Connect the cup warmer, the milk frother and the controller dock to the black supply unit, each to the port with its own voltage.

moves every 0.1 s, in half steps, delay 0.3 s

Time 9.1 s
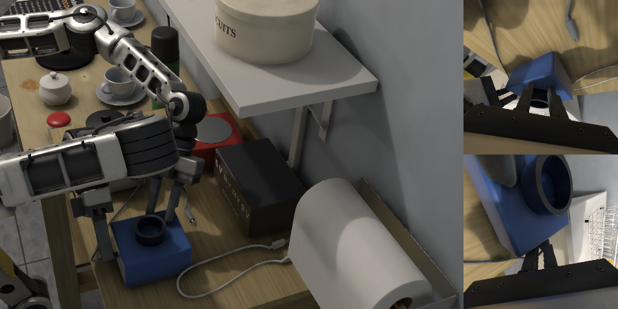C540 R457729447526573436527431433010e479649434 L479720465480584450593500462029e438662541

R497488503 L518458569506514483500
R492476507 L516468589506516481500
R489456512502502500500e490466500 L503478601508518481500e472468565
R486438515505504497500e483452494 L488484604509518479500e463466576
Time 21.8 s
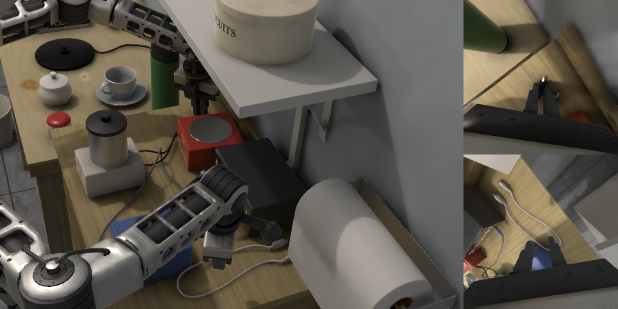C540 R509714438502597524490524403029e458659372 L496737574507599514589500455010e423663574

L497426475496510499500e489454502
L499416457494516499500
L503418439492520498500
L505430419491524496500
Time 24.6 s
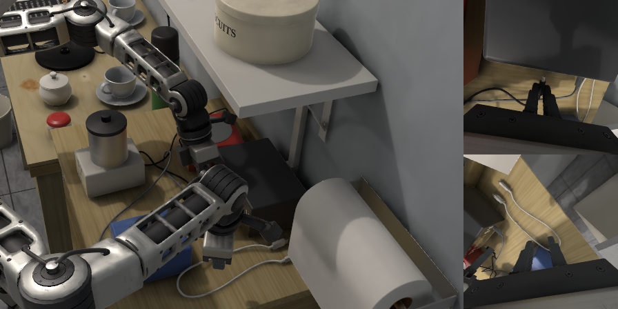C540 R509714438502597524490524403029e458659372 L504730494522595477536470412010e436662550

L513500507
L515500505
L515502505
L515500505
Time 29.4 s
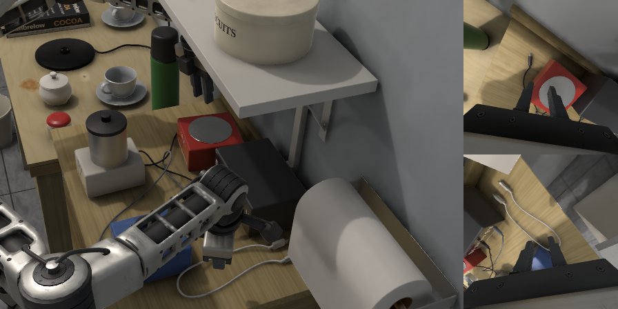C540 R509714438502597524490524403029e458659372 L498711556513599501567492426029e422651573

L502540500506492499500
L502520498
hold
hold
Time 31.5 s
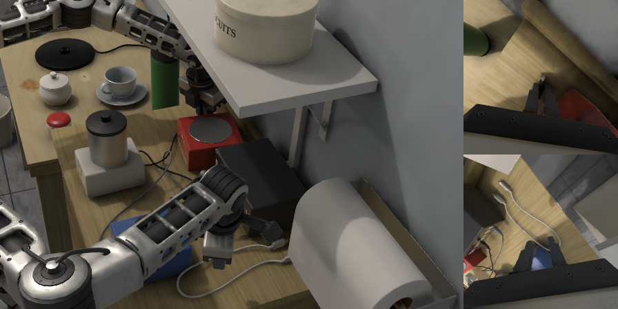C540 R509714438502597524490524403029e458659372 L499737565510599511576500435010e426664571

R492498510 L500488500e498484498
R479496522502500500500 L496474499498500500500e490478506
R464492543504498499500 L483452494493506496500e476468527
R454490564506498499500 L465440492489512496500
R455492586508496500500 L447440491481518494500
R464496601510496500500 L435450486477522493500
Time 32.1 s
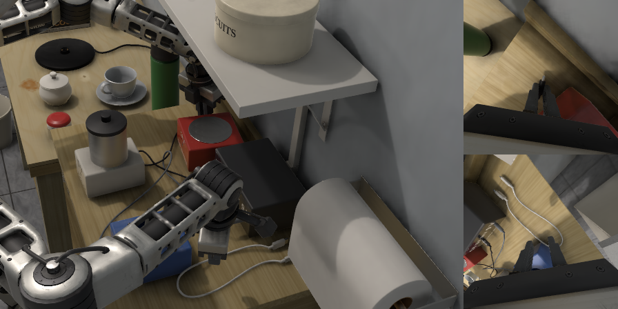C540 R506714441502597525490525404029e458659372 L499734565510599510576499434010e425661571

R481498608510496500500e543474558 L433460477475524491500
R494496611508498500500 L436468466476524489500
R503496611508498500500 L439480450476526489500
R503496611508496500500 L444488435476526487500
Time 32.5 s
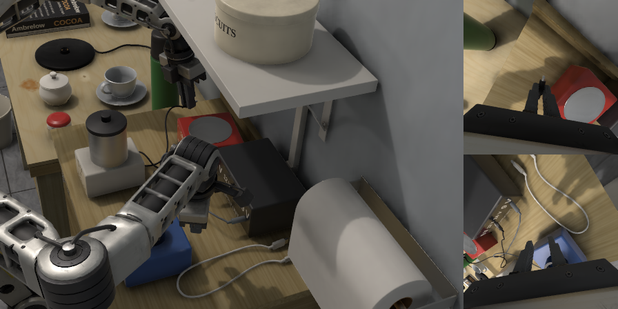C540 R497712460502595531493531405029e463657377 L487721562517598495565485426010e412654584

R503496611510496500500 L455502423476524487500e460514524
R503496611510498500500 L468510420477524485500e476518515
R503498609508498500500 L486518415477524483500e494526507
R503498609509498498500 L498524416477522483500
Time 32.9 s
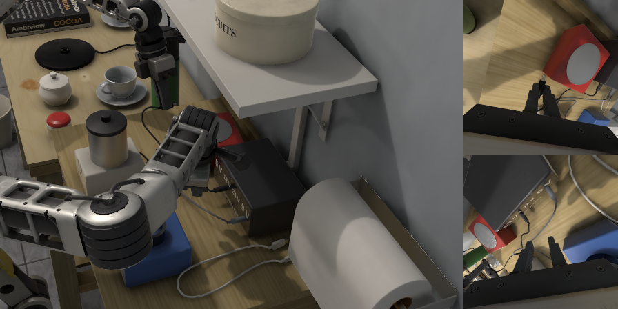C540 R497712484501593536495536407029e473652394 L475718550523594475548466419010e398656594

R503496609511498498500 L515536432481518486500
R503494609511498498500e511502592 L525544452486512489500
R509494610509496498500e504504595 L525540477491506492500
R516494608509496498500 L519528496
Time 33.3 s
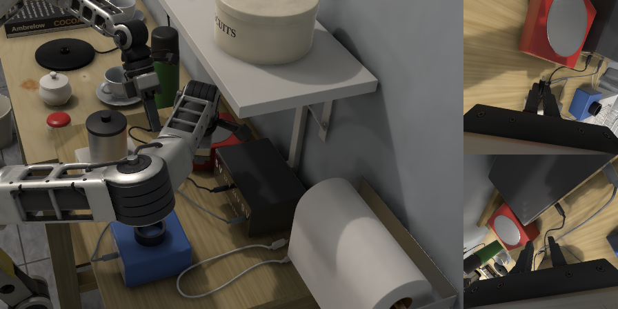C540 R497711508500591542496542409029e479652413 L472722533528585456529448420010e397661595

R530494597508498500500 L512514503
R544494583508498500500
R548500563509498498500
R543510546
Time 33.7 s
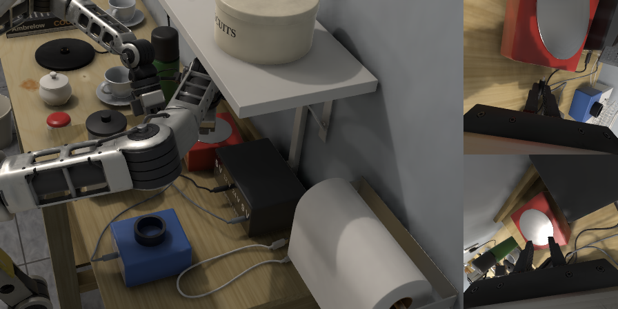C540 R499710529500588547499547412029e480654434 L477729528530581450524443421010e401667593

R531518527
R515524514502500498500
R507516504
hold
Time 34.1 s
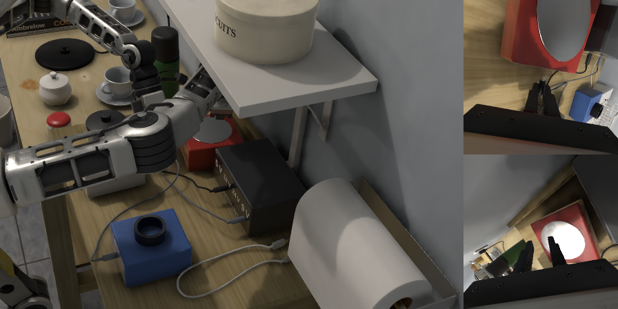C540 R507710543499586551500551414029e477660450 L478730528530581450524443421010e402668593

hold
hold
R500508498 L503500507500502500500
R500518498 L506502511
R502522498 L508502512
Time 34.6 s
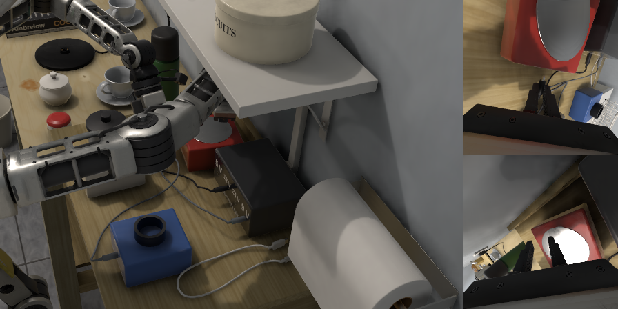C540 R509714545499586552500552414029e477663453 L478730528530581450524443421010e402667593

R502520498 L508502510
R500516500 L511500506
R500514500 L513500505
R500516500 L515502505
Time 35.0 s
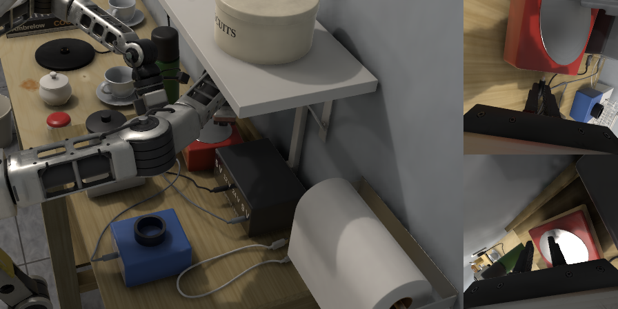C540 R509717545499586552500552414029e477664453 L479730530530581450523443421010e402668593

L515502505
L515500507
L519498508
L525498509
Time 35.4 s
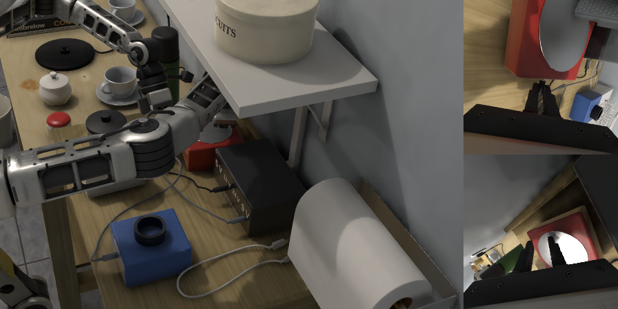C540 R510718545500585552500552415029e477665452 L481730531530581450523443421010e403669593

L527498510
L523498507
hold
hold
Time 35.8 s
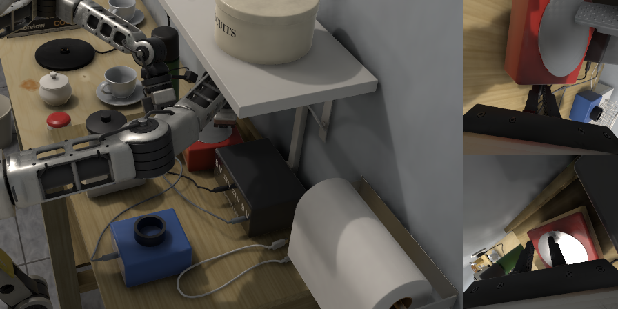C540 R510718545500585552500552415029e477665452 L483730532528582449523443421010e405670591

L511498504
L507498504
L502498502
L498498502
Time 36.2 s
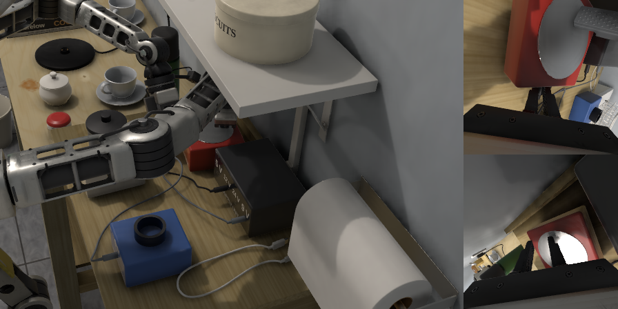C540 R510718545501585552501552415029e477665452 L484730532528582450523443421010e405670591

L496496501
hold
hold
R494500499 L496496499500500500519
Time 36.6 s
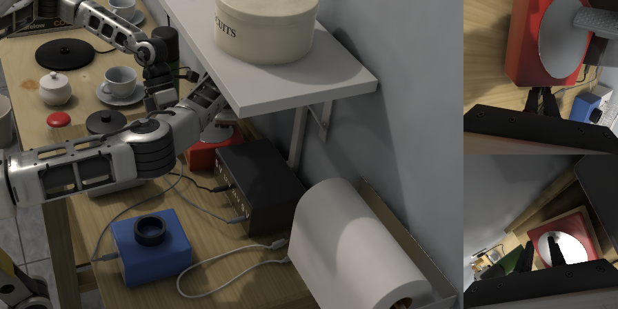C540 R510718545500585552500552415029e477665452 L484730532530581450523443421010e405670592

R491488494498498500500
R486474470497496497500 L498498502
R486464444493494492500
R482474414488488487500 L496490501
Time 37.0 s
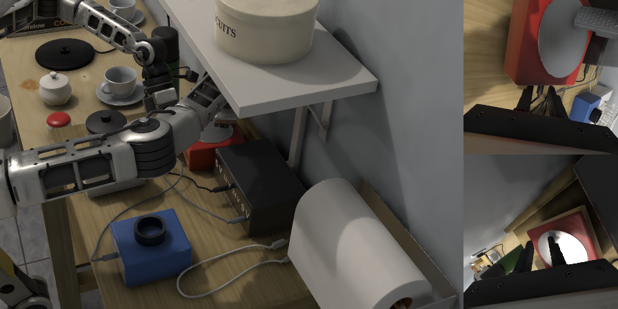C540 R510717545500586552500552414029e477665452 L483730532530581450523443421029e404670592

R477488397485486484500e510454406 L491476504
R477494389485486484500e503456402 L483454504
R479494387485484484500e496464405 L472442498
R488498387483484484500e491474410 L464444476
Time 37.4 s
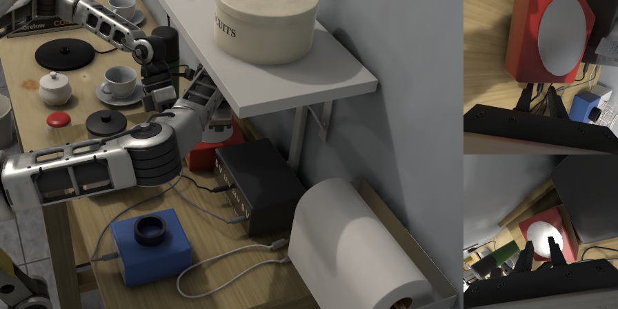C540 R507712534503588548508547412029e480658440 L483729532530581450523443421029e403669592

R500502385483484484500e487484415 L462456459
R516510387483484486500e485494419 L470472459
R530512390483484486500e485502429 L482484471
R537514393483484486500e483504435 L491494486
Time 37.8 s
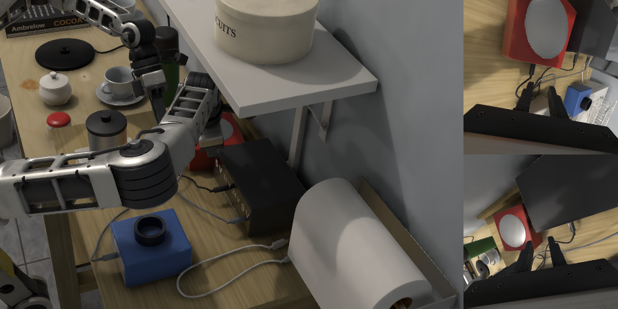C540 R503711507510592537524534409029e479650420 L476717530530581450523443421029e399663594

R541514394482486488500 L499498496
R541514394482486488500
R544516401484486488500
R553520417486488489500
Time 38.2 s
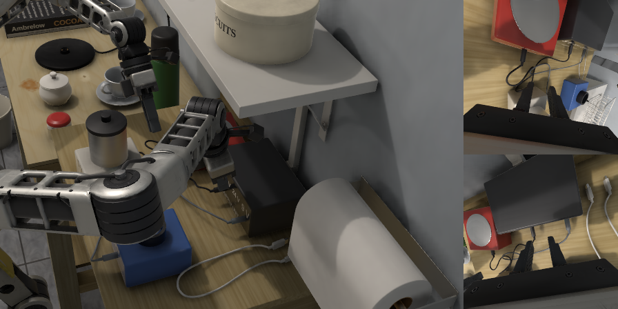C540 R509713483516595528538520410029e476650403 L473714524530581450523443421029e398660594

R565526436488490491500 L500500500
R579534468489492494500
R586538498493496494500e526512551
R582536520
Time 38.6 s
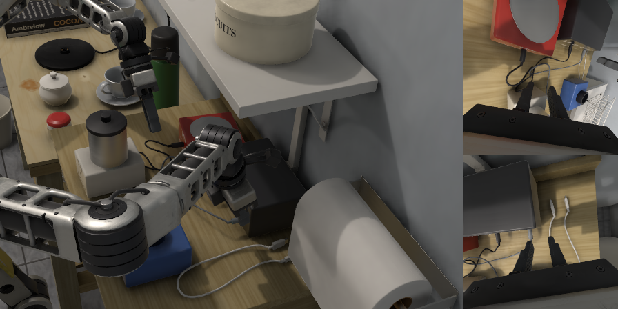C540 R520717464522596519548507412029e472653392 L473714524530581450523443421029e399660594

R572528528
R554520526
R535512520
R516506512
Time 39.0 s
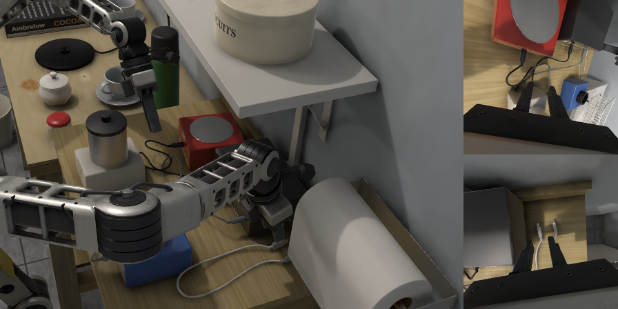C540 R535724463524596516550502414029e476657400 L473714524530581450523443421029e399660594

hold
hold
hold
R500506502503498503500
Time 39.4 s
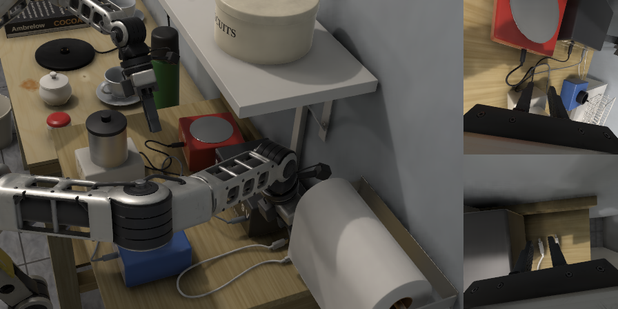C540 R544727467524596516550502414029e479660409 L473714524530581450523443421029e399660594

R499514504507498504500
R498528502511500506500
R497536503513500507500
R497536503
R497528503
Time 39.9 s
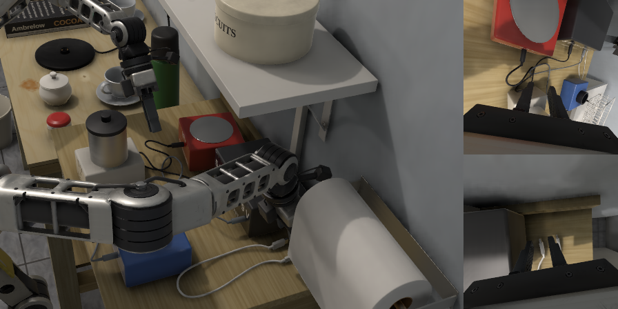C540 R543728467523596519551505414029e480661408 L473714524530581450523443421029e399660594

R497514503
hold
R500500500
hold
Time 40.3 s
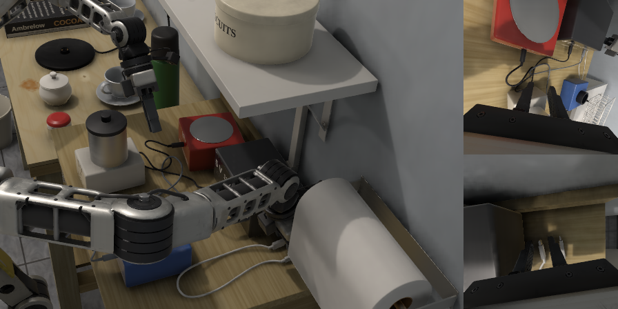C540 R543735468520595524551511414029e480666408 L473714524530581450523443421029e399660594

R500500500502500500470
hold
hold
hold
hold
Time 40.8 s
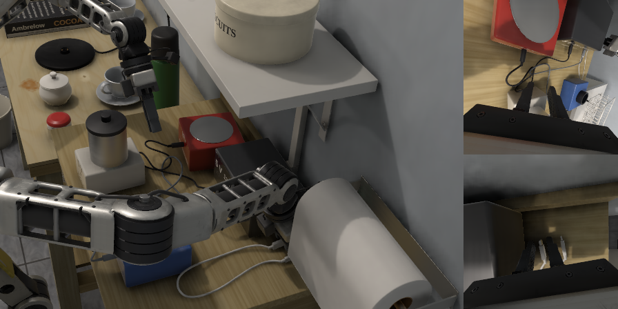C540 R543736468520595525551512415009e480666408 L473714524530581450523443421029e399660594

hold
R492488498
R482476498
R470462496
R459452493
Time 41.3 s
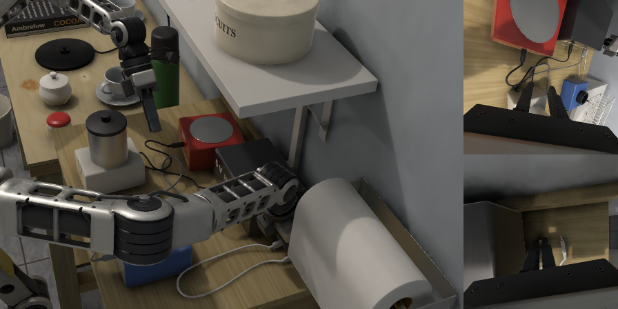C540 R542736468520595525551512415007e480666408 L473714524530581450523443421029e399660594

R451444489502500502500e480460459
R445444488505502503500e476466452
R441454481517504508500
R436468474528504514500
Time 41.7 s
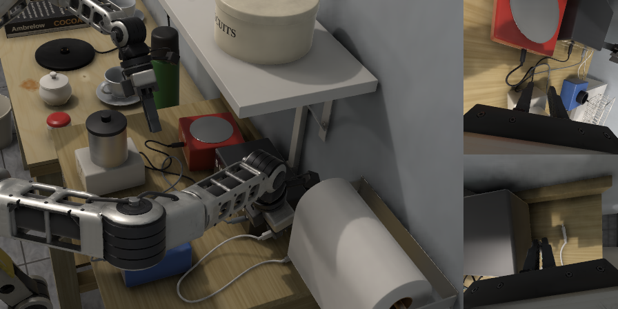C540 R537728467520595525551512415007e478661402 L473714524530581450523443421029e399660594

R438478476534506515500
R438482485535506516500 L500500498
R440482495535506518500 L503496488
R440482505535506518500 L508490471500498500500e521484486
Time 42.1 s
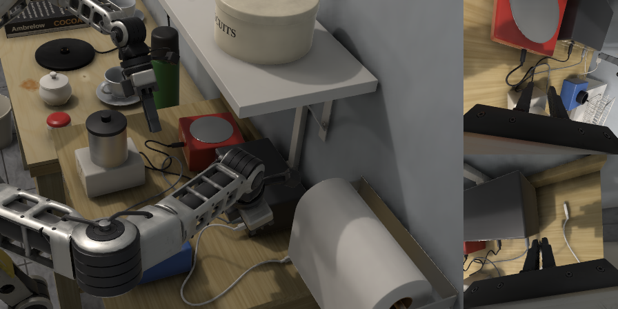C540 R524719463516592535548524415007e471658388 L473714524530581450523443421029e399660594

R442482522535504518500 L518484445502496500500e541472472
R447482536535504518500 L525480423502494500500e556468457
R453482545533504517500 L528474410502494500500e566464443
R458482552533504517500 L529468402502492500500
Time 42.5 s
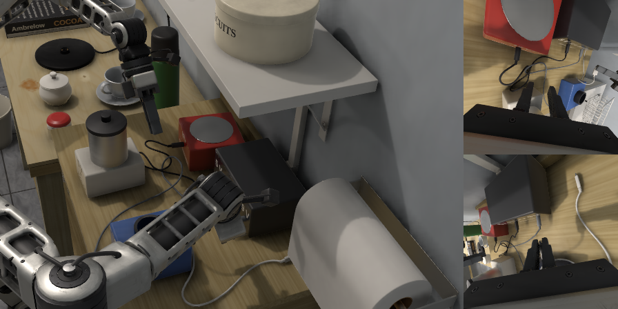C540 R509714462507580560538553424007e461663375 L474712520530581451524443421029e401659593

R464482554531504517500 L530464398502492500500
R471484551529502517500 L530466398502494500500
R479486539522502511500 L528476406500494500500
R487492524513502507500 L528490418500494500500
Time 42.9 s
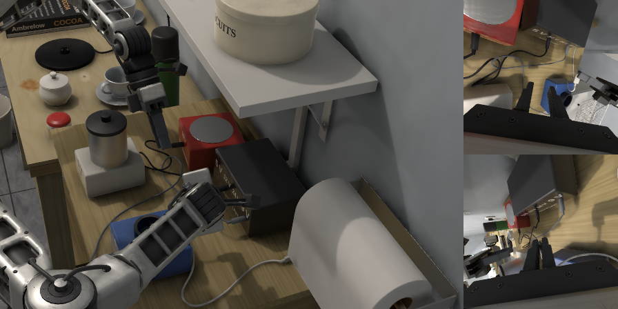C540 R499710472499563577527574439007e458666371 L480706500532583454528445422029e414651582

R494496511 L525512440
L523530460e526506456
L518536475e519510469
L512528484e512512482
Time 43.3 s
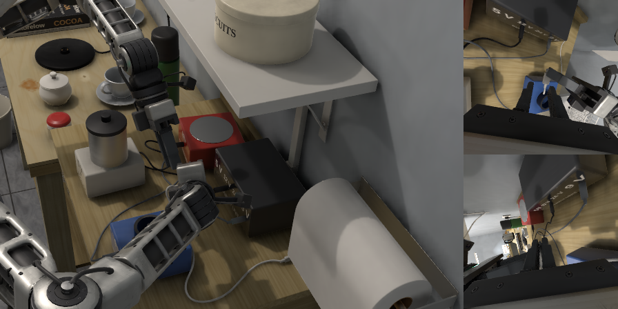C540 R495708479496552585521584449007e459668372 L487703481534583456532446422029e426647565

L506516493e508512491
R500500502502500500500 L502504498
hold
R498500500
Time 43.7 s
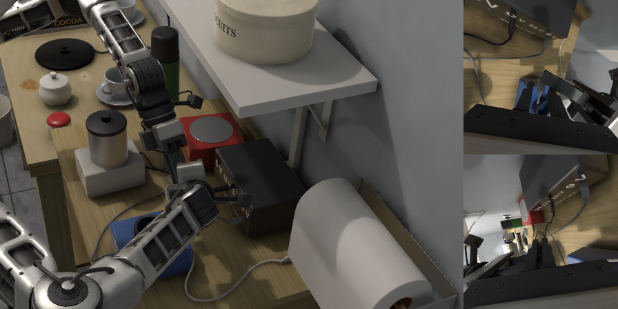C540 R495708480496552585521584449007e460669372 L490709476534583456532446422029e430649558

hold
hold
L502500500500498500500
hold
L502500500500500500471
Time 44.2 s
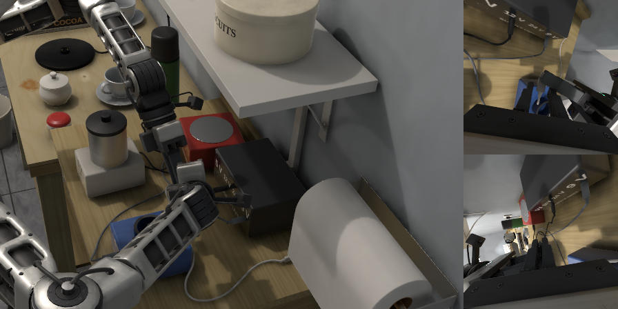C540 R495708480496551586521584450007e459669372 L490709476534583456532446422029e430649558

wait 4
L500500500
hold
hold
R500500502500500500522
hold
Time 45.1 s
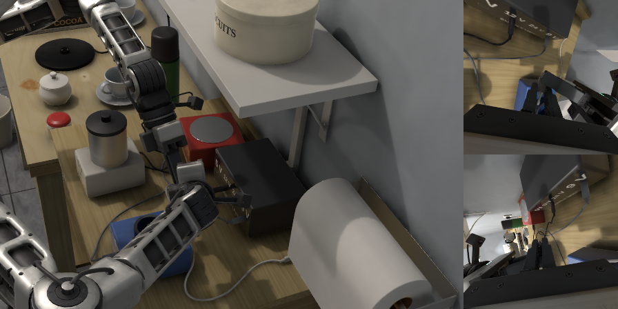C540 R495708480496552586521584450007e459669372 L490709476534583456532446422015e430649558

hold
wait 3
R500498498
R501494488
R497486475496500499500
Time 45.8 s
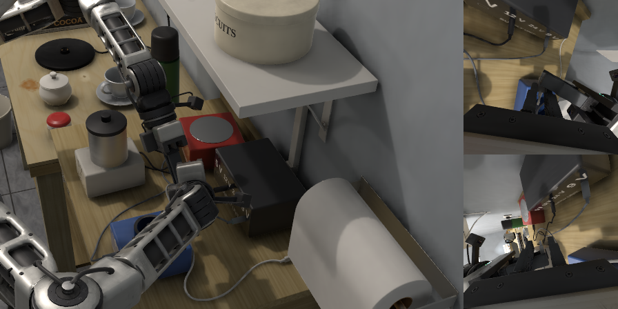C540 R495708480496552586521584450029e460669372 L490709476534583456532446422015e430649558

R489476457488500499500
R480468442479498502500
R470468440471496502500 L504504509504498501500
R459470442465496501500 L509512522509496504500
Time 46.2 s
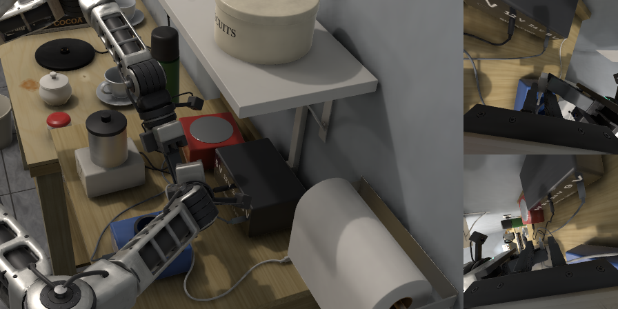C540 R495707477496553585521584449029e458668371 L490709476534583456532446422015e430649558

R466472448463498500500 L505516526515500507500
R468474450463498500500 L507522536521500509500
R466474450461498502500 L506528546527500510500
R464474449461498502500e500480502 L506532550530500513500
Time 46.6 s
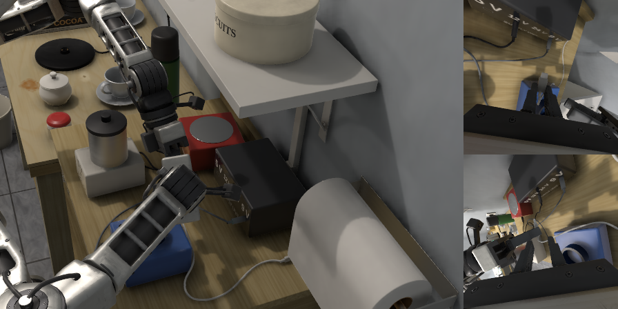C540 R489699464495571571521570432029e451666366 L490711478532585459533449420015e431649557

R464472449463498500500e501478504 L507530553532500513500
R464472449463498500500e503480505 L507530553532500513500
R467474454465498501500e507480508 L509532553532500513500
R472476459471498502500 L511536552530500513500
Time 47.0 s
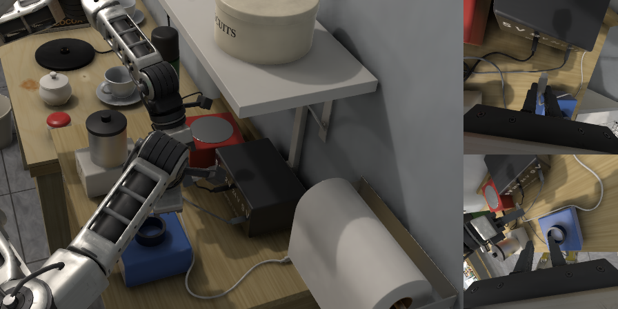C540 R481693453495587549522549415029e450663365 L492717488525594477537469412015e432649554

R480484471479498502500 L519542547525500509500
R487490483485498501500 L523544538519500506500
L521536525
R498498498 L516524512504500501500
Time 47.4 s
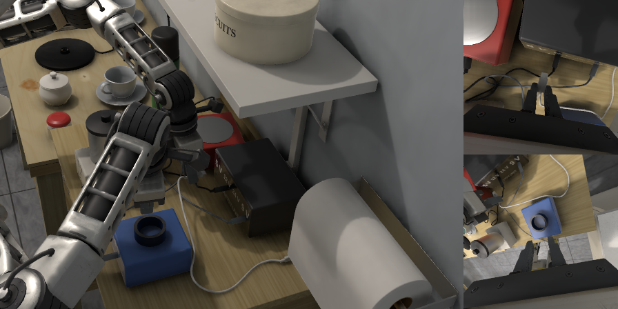C540 R475688443494596528523529407029e451659366 L494724499515599499538493408015e434650548

L507510504
L502502500
hold
hold
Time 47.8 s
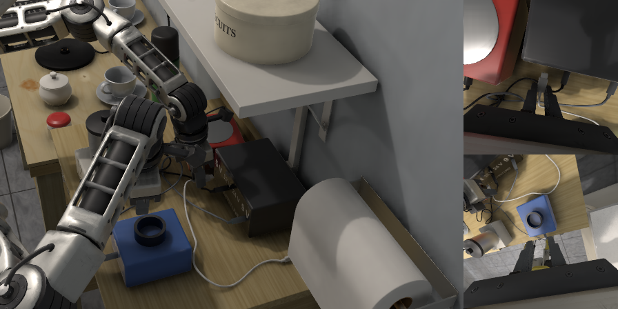C540 R474687442494597524523524406029e451658366 L498731504513599505538500408015e437656544

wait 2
L501500506
L503502513
L505502513
L508500512
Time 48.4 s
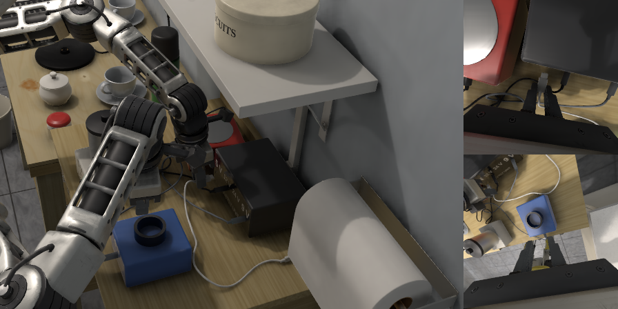C540 R474687442494597524523524406029e451658366 L498731504513599505538500408015e437656544

L509500508
L509500504
L511500504
L515500505
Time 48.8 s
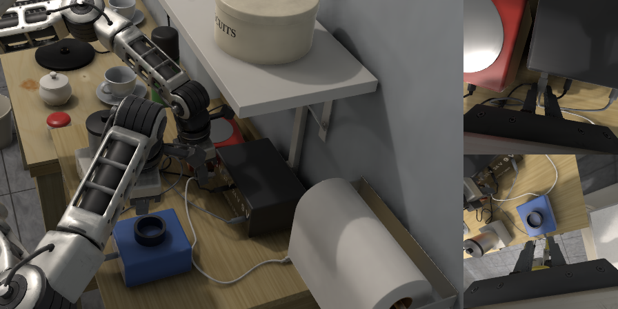C540 R474687442494597524523524406029e451658366 L499731507513599505538500408015e436656545

L515500505
L517500508
L523500509
L527500510
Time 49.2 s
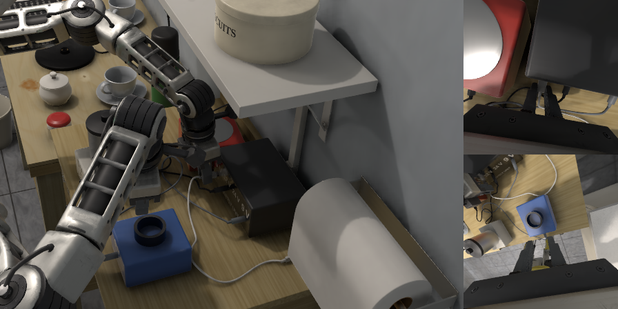C540 R474687442494597524523524406029e451658366 L501731507512599505538500408015e437658544

hold
hold
hold
L515500505
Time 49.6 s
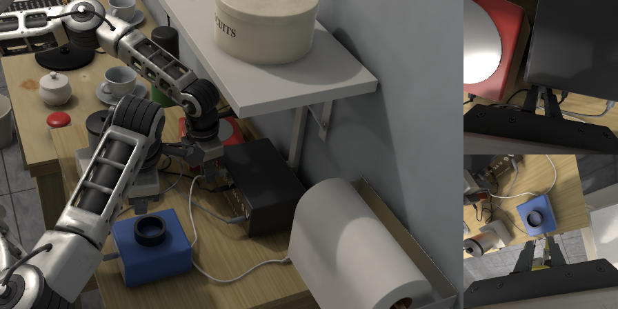C540 R473687442494597524523524406029e451658366 L502731508511599505539501408015e437659542

L509500504
L504500501
L498500500
hold
hold
